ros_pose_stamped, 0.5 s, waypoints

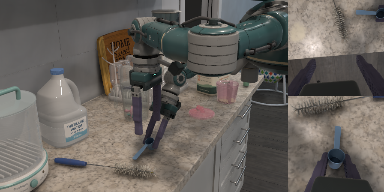R 356 162 35, 12 54 -83, 98 -19 2, 29. L 268 323 193, 0 0 -100, 0 -100 0, 80. Camera -91 930 520, 49 -80 -34, -86 -51 -3
right_pose: {position: {x: 0.3560, y: 0.1616, z: 0.0350}, orientation: {x: -0.735, y: -0.614, z: -0.229, w: 0.174}}
right_gripper: {position: 0.0289}
left_pose: {position: {x: 0.2684, y: 0.3227, z: 0.1930}, orientation: {x: 1.000, y: 0.000, z: 0.000, w: 0.000}}
left_gripper: {position: 0.0800}

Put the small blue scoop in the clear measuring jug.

right_pose: {position: {x: 0.4144, y: 0.0760, z: 0.1877}, orientation: {x: -0.622, y: -0.765, z: -0.162, w: -0.030}}
right_gripper: {position: 0.0231}
left_pose: {position: {x: 0.2684, y: 0.3228, z: 0.1930}, orientation: {x: 1.000, y: 0.000, z: 0.000, w: 0.000}}
